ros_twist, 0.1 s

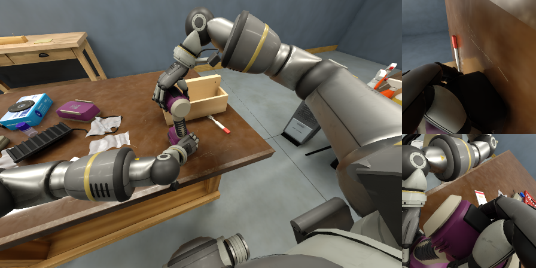R 546 -75 1088, 0 0 -100, -15 99 0, 51, tips 13 4 104, 17 68 105, 4 67 105, -10 70 102, -24 90 85. L 521 -77 911, 78 12 -61, -15 99 0, 76, tips 14 1 105, 17 -88 103, 3 -86 105, -11 -85 102, -24 -88 86. Camera 199 -28 1328, 63 -24 -74, -36 -93 0

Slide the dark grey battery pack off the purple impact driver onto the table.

right_twist: {linear: {x: 0.000, y: 0.000, z: 0.000}, angular: {x: 0.00, y: 0.00, z: 0.00}}
right_gripper: {position: 0.045}
right_thumb: {thumb_x: 0.004, thumb_y: 0.097, thumb_z: -0.005}
right_index: {index_x: 0.000, index_y: -0.044, index_z: -0.005}
right_middle: {middle_x: 0.000, middle_y: 0.000, middle_z: 0.000}
right_ring: {ring_x: 0.000, ring_y: -0.012, ring_z: 0.000}
right_little: {little_x: -0.001, little_y: -0.016, little_z: 0.008}
left_twist: {linear: {x: 0.000, y: 0.000, z: 0.000}, angular: {x: 0.00, y: 0.00, z: 0.00}}
left_gripper: {position: 0.061}
left_thumb: {thumb_x: 0.000, thumb_y: 0.000, thumb_z: 0.000}
left_index: {index_x: 0.000, index_y: 0.000, index_z: 0.000}
left_middle: {middle_x: 0.000, middle_y: 0.000, middle_z: 0.000}
left_ring: {ring_x: 0.000, ring_y: 0.000, ring_z: 0.000}
left_little: {little_x: 0.000, little_y: 0.000, little_z: 0.000}
